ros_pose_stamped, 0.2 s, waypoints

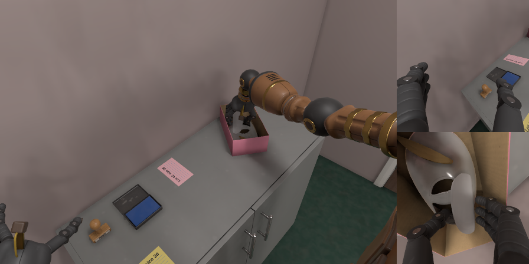R 725 -516 59, 24 -9 -97, 78 61 14, 48, tips 0 -34 145, 23 32 147, 0 32 147, -23 32 147. L 665 255 276, 83 -46 -31, -55 -74 -39, 126, tips 0 76 145, 23 -74 147, 0 -74 147, -23 -74 147. Camera 190 206 788, 55 -50 -67, -70 -71 -5
right_pose: {position: {x: 0.7249, y: -0.5163, z: 0.0588}, orientation: {x: 0.441, y: 0.888, z: 0.013, w: 0.130}}
right_gripper: {position: 0.0480}
right_thumb: {thumb_x: 0.0000, thumb_y: -0.0338, thumb_z: 0.1449}
right_index: {index_x: 0.0230, index_y: 0.0319, index_z: 0.1467}
right_middle: {middle_x: 0.0000, middle_y: 0.0319, middle_z: 0.1471}
right_ring: {ring_x: -0.0230, ring_y: 0.0325, ring_z: 0.1466}
left_pose: {position: {x: 0.6650, y: 0.2552, z: 0.2763}, orientation: {x: 0.723, y: -0.361, z: 0.589, w: 0.025}}
left_gripper: {position: 0.1261}
left_thumb: {thumb_x: 0.0000, thumb_y: 0.0758, thumb_z: 0.1449}
left_index: {index_x: 0.0230, index_y: -0.0741, index_z: 0.1465}
left_middle: {middle_x: 0.0000, middle_y: -0.0741, middle_z: 0.1465}
left_ring: {ring_x: -0.0230, ring_y: -0.0741, ring_z: 0.1465}

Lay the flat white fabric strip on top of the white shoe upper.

right_pose: {position: {x: 0.7253, y: -0.5164, z: 0.0499}, orientation: {x: 0.439, y: 0.889, z: 0.012, w: 0.130}}
right_gripper: {position: 0.0482}
right_thumb: {thumb_x: 0.0000, thumb_y: -0.0336, thumb_z: 0.1449}
right_index: {index_x: 0.0230, index_y: 0.0328, index_z: 0.1461}
right_middle: {middle_x: 0.0000, middle_y: 0.0315, middle_z: 0.1470}
right_ring: {ring_x: -0.0230, ring_y: 0.0326, ring_z: 0.1466}
left_pose: {position: {x: 0.6651, y: 0.2554, z: 0.2762}, orientation: {x: 0.723, y: -0.361, z: 0.589, w: 0.025}}
